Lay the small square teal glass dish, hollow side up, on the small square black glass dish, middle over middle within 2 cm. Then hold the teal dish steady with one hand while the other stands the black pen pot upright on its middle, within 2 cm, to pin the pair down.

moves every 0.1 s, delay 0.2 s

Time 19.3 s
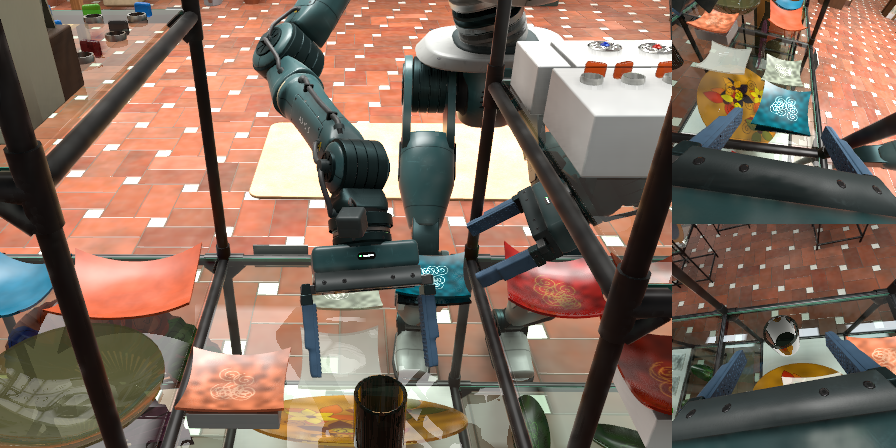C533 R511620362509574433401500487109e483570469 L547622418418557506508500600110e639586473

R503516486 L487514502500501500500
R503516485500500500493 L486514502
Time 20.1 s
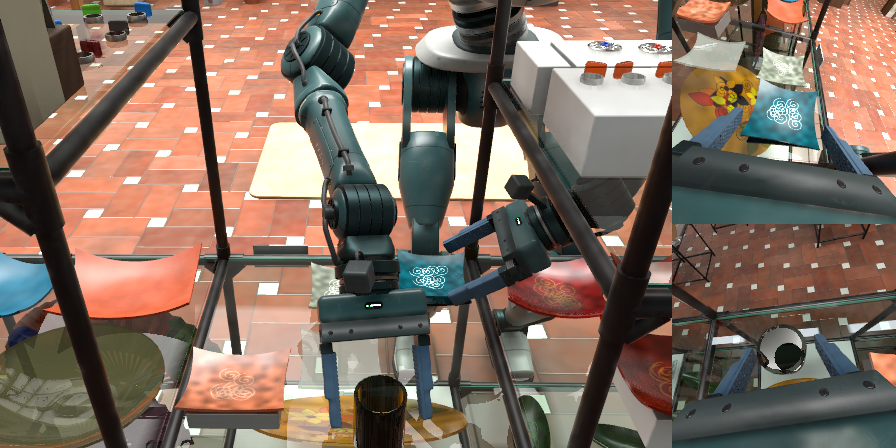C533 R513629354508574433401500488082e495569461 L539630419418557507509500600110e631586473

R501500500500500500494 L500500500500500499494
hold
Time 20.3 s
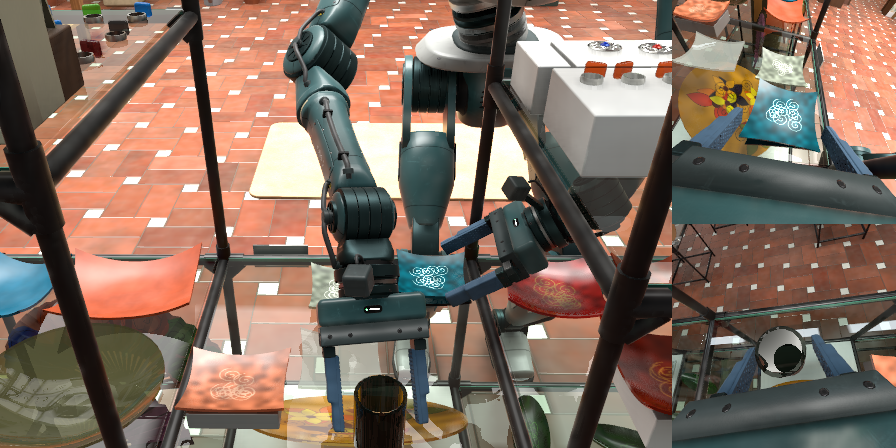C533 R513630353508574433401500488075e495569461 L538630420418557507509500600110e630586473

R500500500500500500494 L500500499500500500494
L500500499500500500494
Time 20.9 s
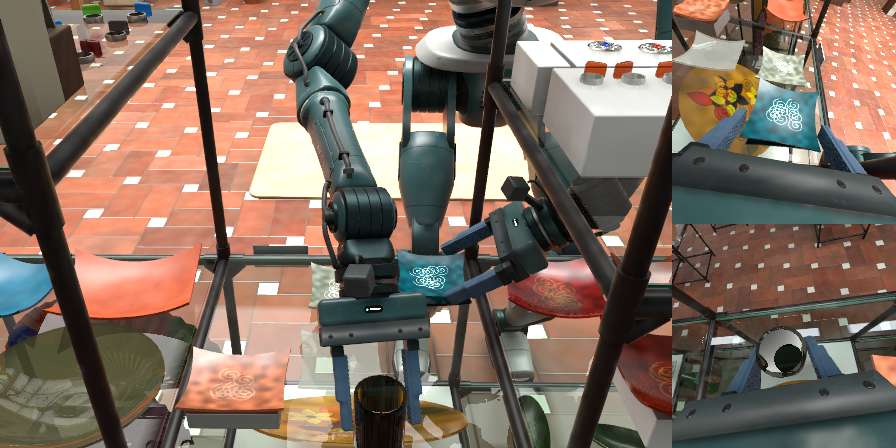C533 R513630353508574433401500488056e495569461 L538631419419558507509500600100e630586473

R500500500500500500494
hold
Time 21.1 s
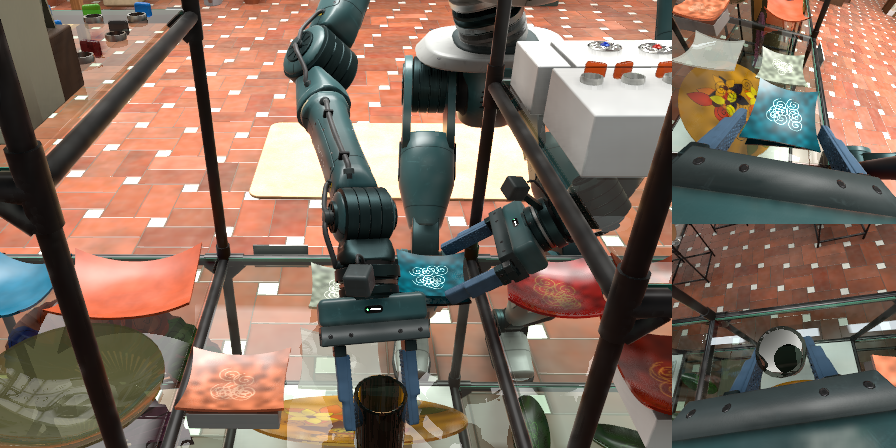C533 R513630353508574433401500488054e495569461 L538631420419558507509500600100e630586473

hold
R500496500
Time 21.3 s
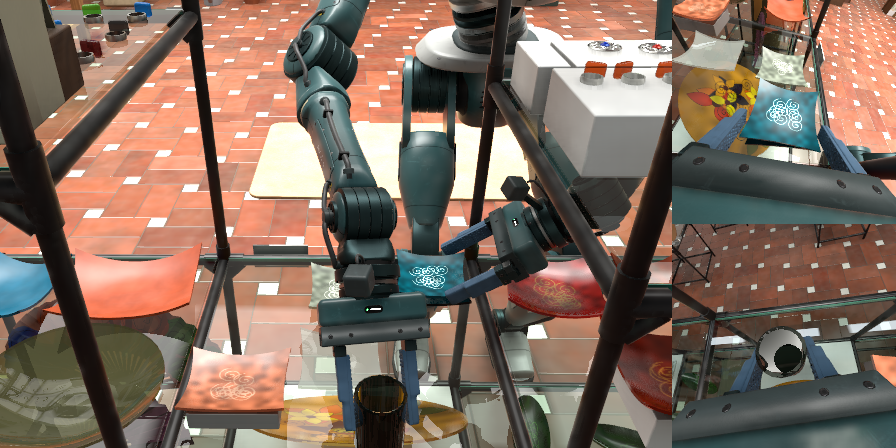C533 R513630353508574433401500488054e495569461 L538631420419558507509500600100e630586473

R500489500
R500481502e487496503
R501477505
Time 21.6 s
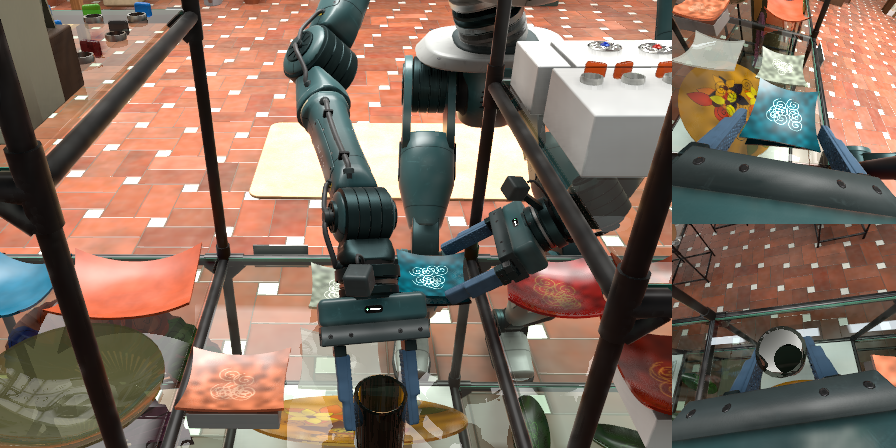C533 R513630353508574434401500488054e495569461 L538631420419558507509500600100e630586473

R501482505500499500500
R501491503
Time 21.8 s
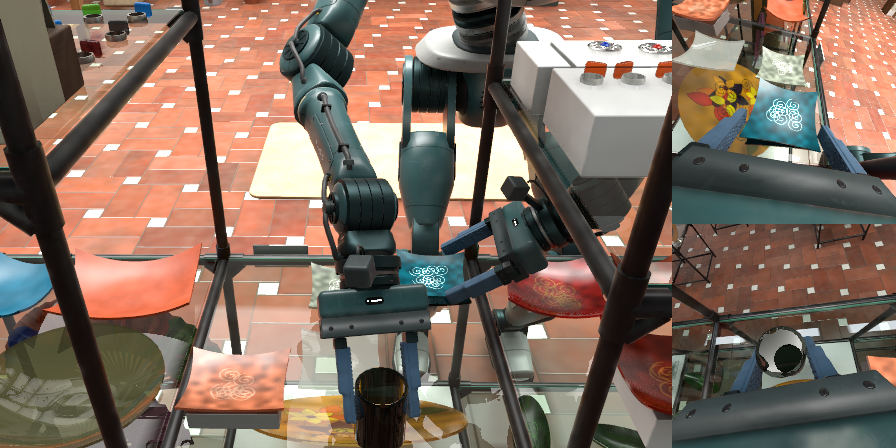C533 R513626353508574434401500488054e493568461 L538631420419558507509500600100e630586473

hold
hold
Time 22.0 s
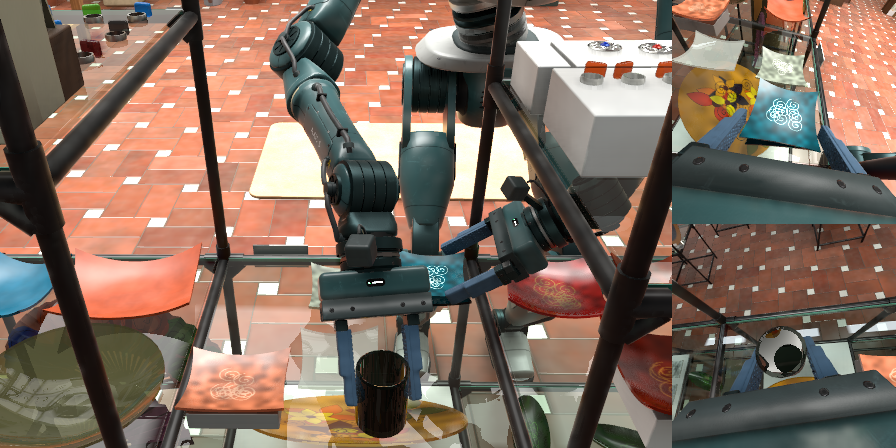C533 R513622354508574434401500488054e490568462 L538631420419558507509500600100e630586473

R500499501
R502494506
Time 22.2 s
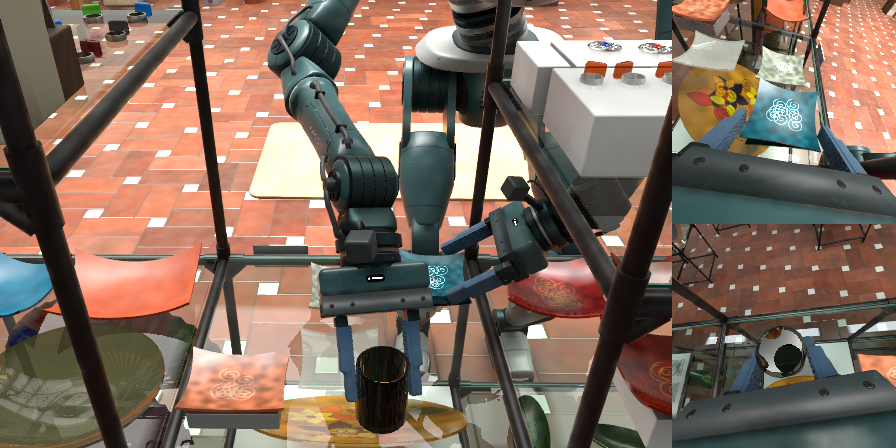C533 R513621355509574434401500487054e489568462 L538631420419558507509500600100e630586473

R504488514500499500500
R508485528500498500500
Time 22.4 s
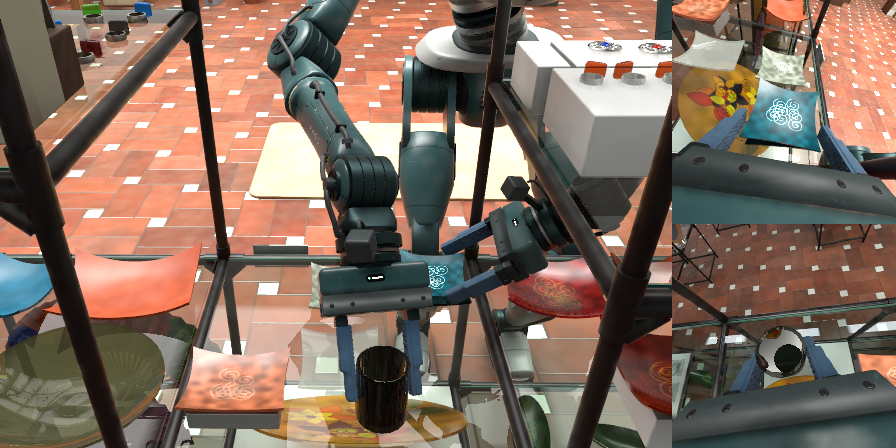C533 R513621355509574434401500488054e489568463 L538631420419558507509500600100e630586473

R510485540500497500500
R513489549500497500500
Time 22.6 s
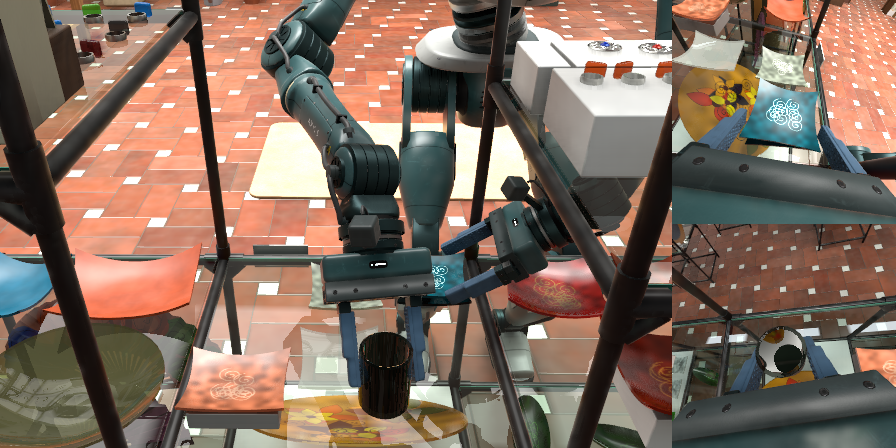C533 R514618358509574434401500487054e487568465 L538631420419558507509500600100e630586473

R516493552500497500500
R518496554
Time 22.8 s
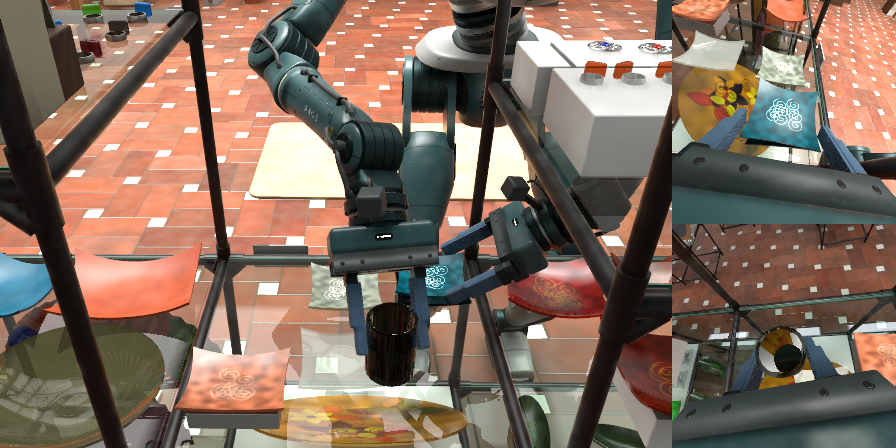C533 R517615368510574434401500485054e481570471 L538631420419558507509500600100e630586473

R517497554500498500500e481502531
R518498554e483501529
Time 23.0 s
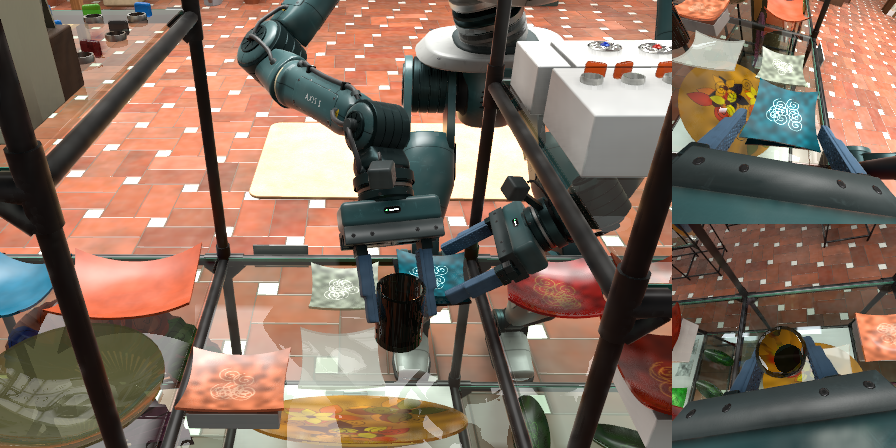C533 R519614376511574434401500483054e476571478 L538631420419558507509500600100e630586473

R519500554501498500500
R520501552501498500500
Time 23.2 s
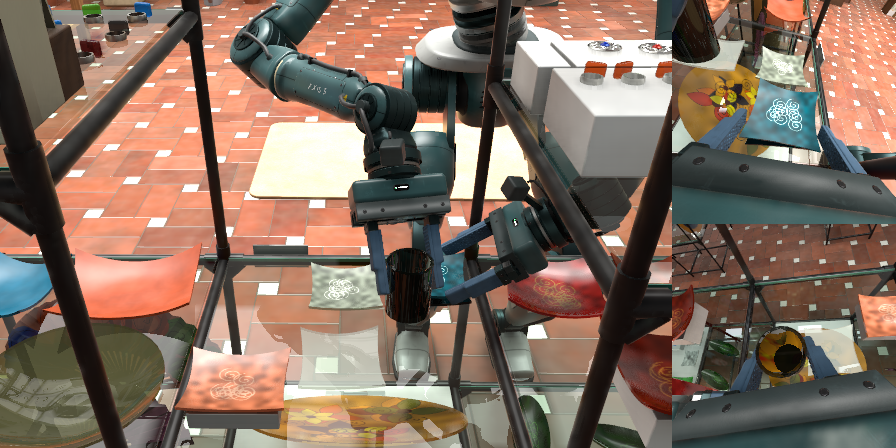C533 R523613390512574434402500482054e472572484 L538631420419558507509500600100e630586473

R519503548500498500500
R517507539500498500500
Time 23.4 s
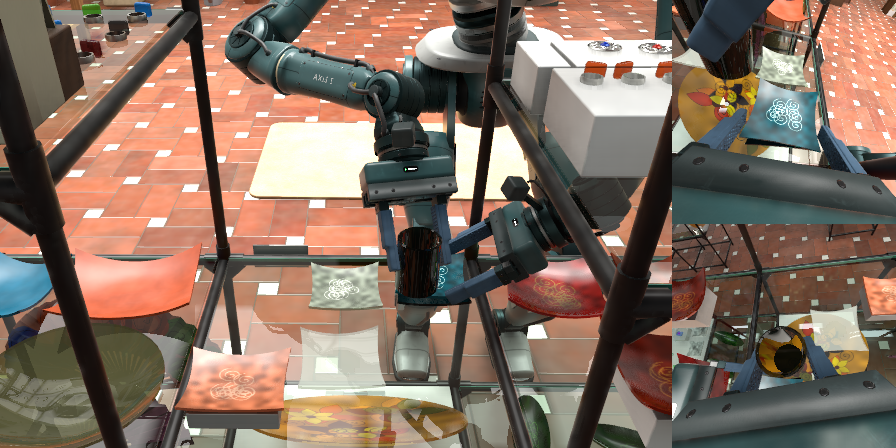C533 R527613398513574434402500481054e469573490 L538631420419558507509500600100e630586473

R513511528
R508513515500499500500
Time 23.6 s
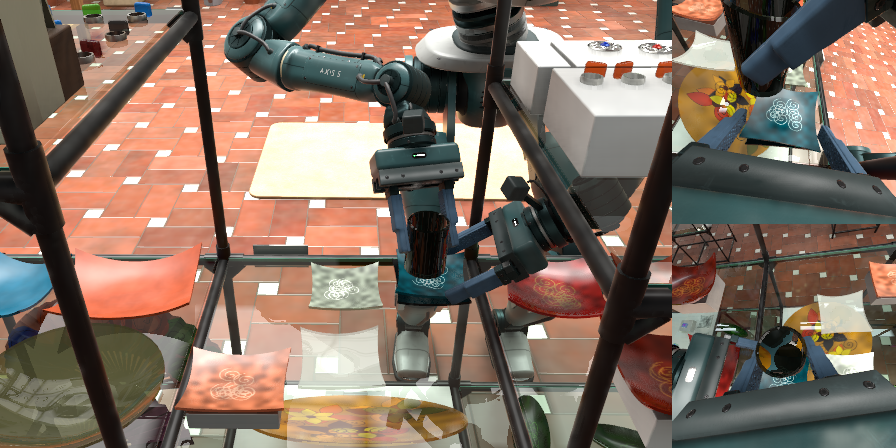C533 R531614411514574434402500479054e468574496 L538631420419558507509500600100e630586473

R504513507
R501509503
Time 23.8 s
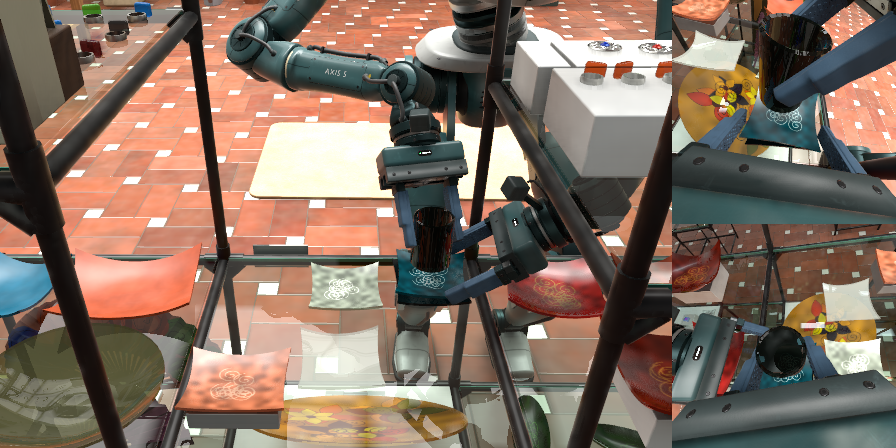C533 R534616416514574435402500479054e468575499 L538631420419558507509500600100e630586473

hold
hold
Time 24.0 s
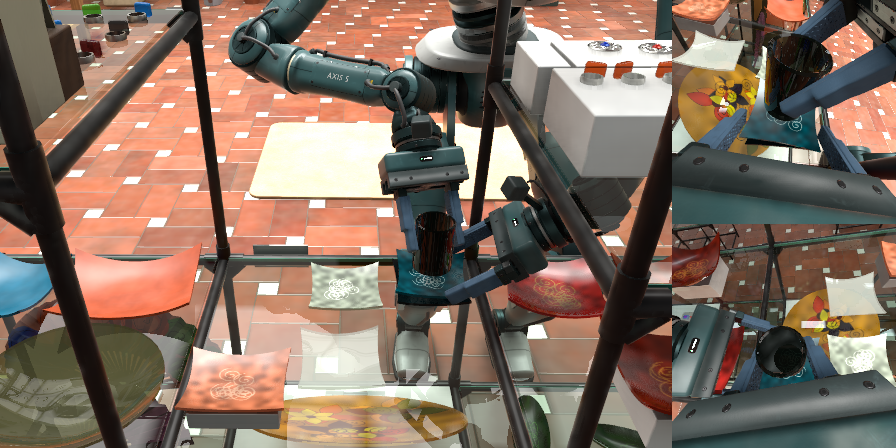C533 R534619417514574435402500478054e469576501 L538631420419558507509500600100e630586473

hold
R500500500
R500502501
R501504502
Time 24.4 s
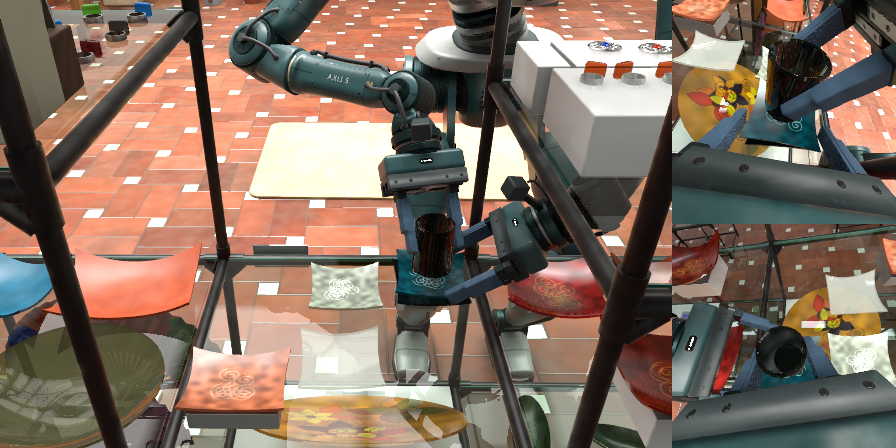C533 R534619417515574435402500478054e469576501 L538631420419558507509500600100e630586473

R501505503
R501505503
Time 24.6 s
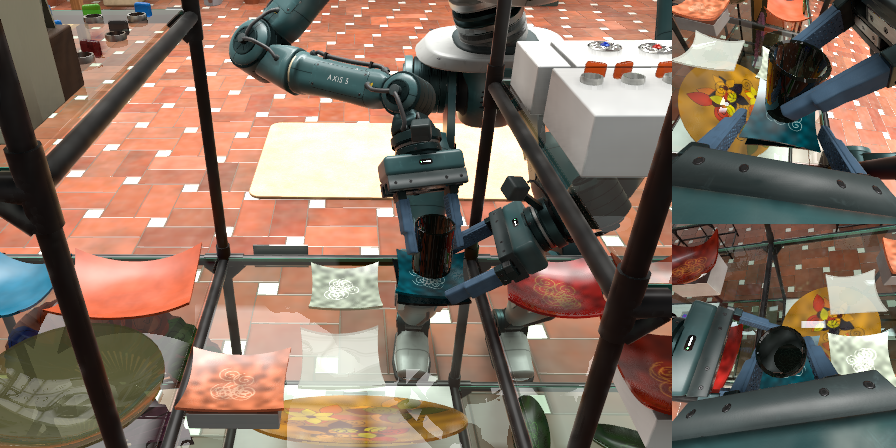C533 R534620417514574435402500478054e469576501 L538631420419558507509500600100e630586473

R500504502
R500504500
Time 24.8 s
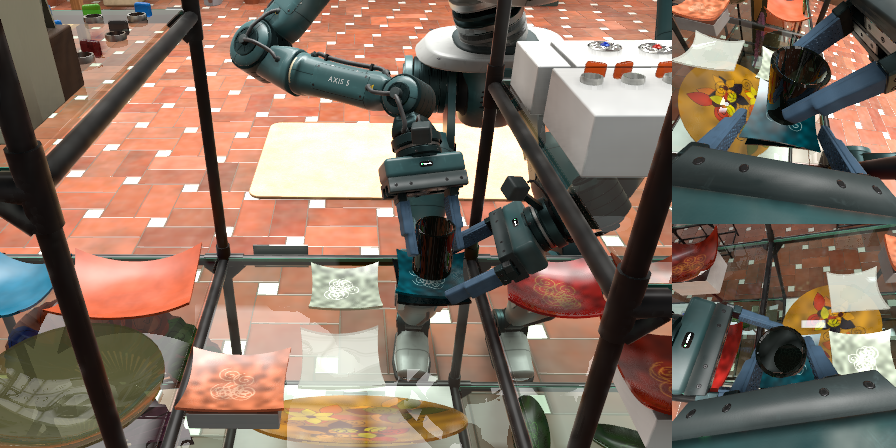C533 R534621418514574435402500478054e469577502 L538631420419558507509500600100e630586473

R500505500
R500500500
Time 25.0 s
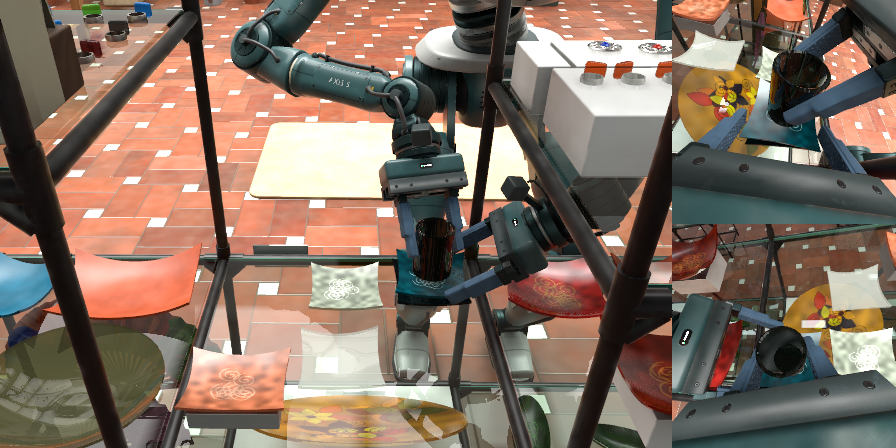C533 R535622418515574435402500478054e469577502 L538631420419558507509500600100e630586473

hold
hold
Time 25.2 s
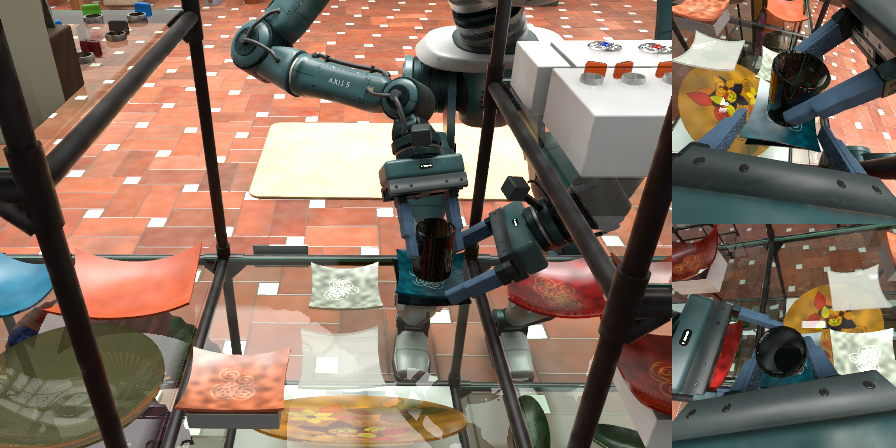C533 R535622418515574434402500478054e469577502 L538631420419558507509500600100e630586473

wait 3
R499500500500500500524
hold
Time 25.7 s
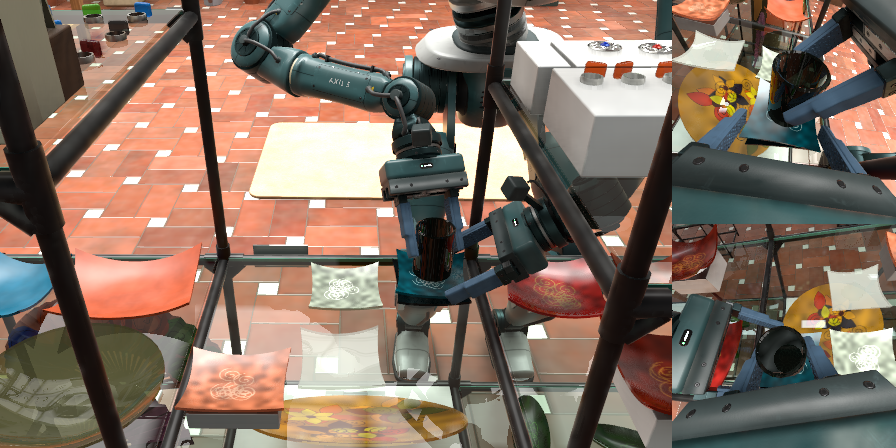C533 R535622418515574435402500478054e469577502 L538631420419558507509500600100e630586473

hold
hold
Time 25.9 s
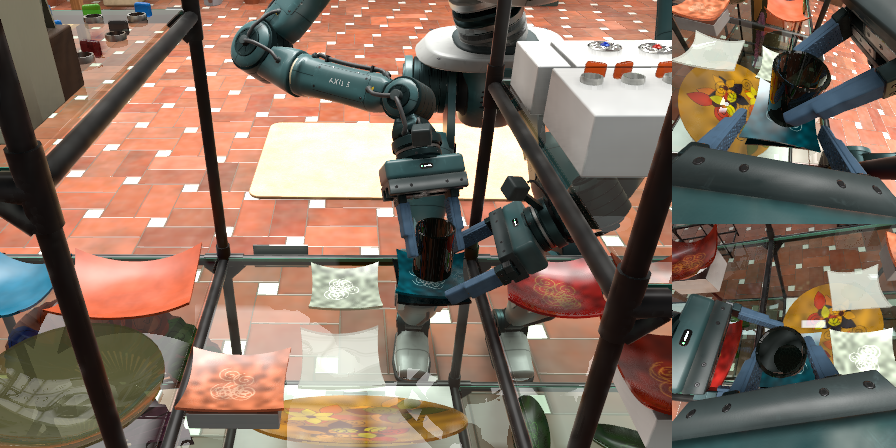C533 R535622418515574435402500478055e469577502 L538631420419558507509500600100e630586473

hold
hold
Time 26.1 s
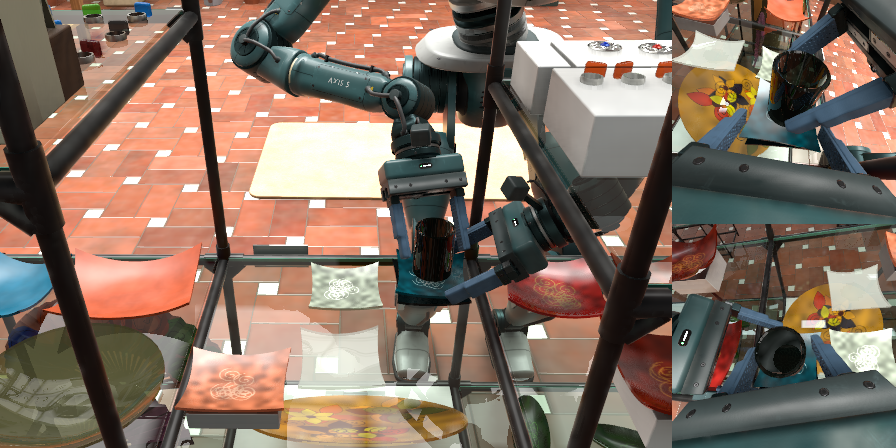C533 R534622418515574435402500478077e469577502 L538631420419558507509500600100e630586473

R500499501
R499495504
R498489510
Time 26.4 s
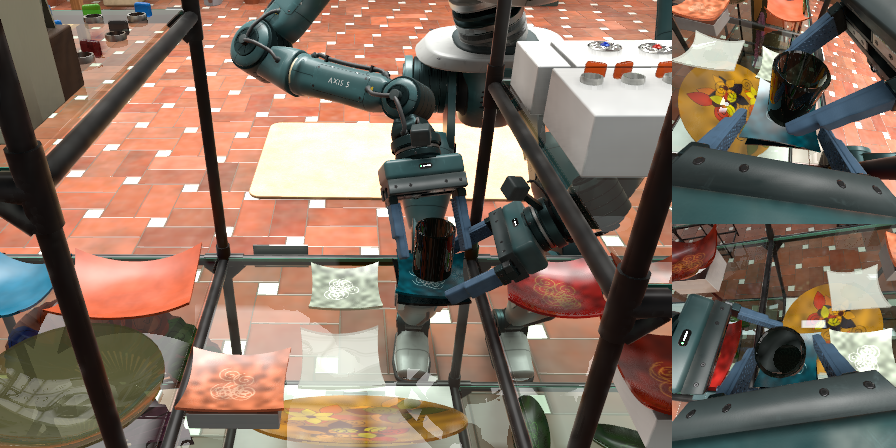C533 R534622418515574435402500478078e469577502 L538631420419558507509500600100e630586473

R496481516
R494475521
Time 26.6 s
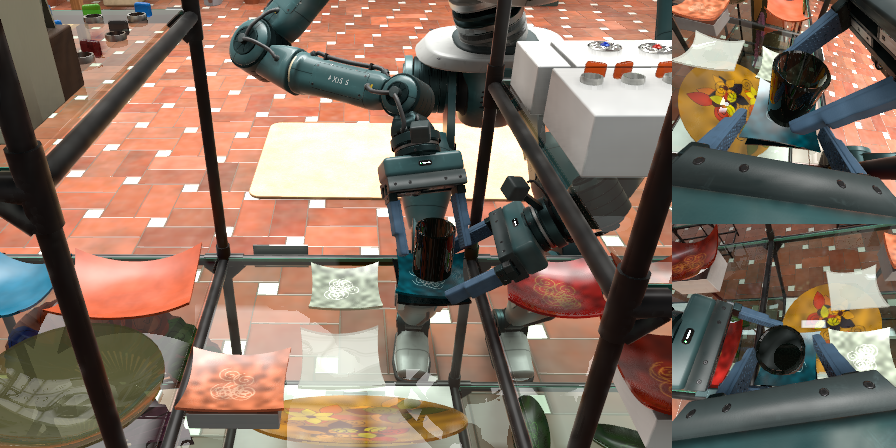C533 R534621418515574435402500478078e469576503 L538631420419558507509500600100e630586473

R493471524
R493471523
